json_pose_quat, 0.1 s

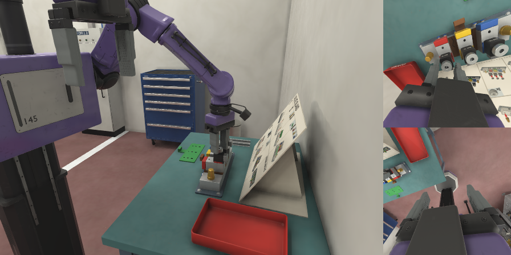R 478 -105 425, 0 0 -100, 0 -100 0, 94. L 519 301 129, 0 0 -100, 34 94 0, 38. Base. Camera 773 -366 468, -44 82 -35, 88 47 -2
{"right": {"position": [0.478, -0.105, 0.425], "rotation": [0.000, -1.000, 0.001, 0.000], "gripper": 0.094}, "left": {"position": [0.519, 0.301, 0.129], "rotation": [0.000, -0.170, -0.985, 0.001], "gripper": 0.038}, "base": [0.000, 0.000, 0.000]}

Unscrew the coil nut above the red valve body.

{"right": {"position": [0.478, -0.105, 0.424]}, "left": {"position": [0.519, 0.302, 0.127], "rotation": [0.001, -0.224, -0.975, 0.001], "gripper": 0.035}}
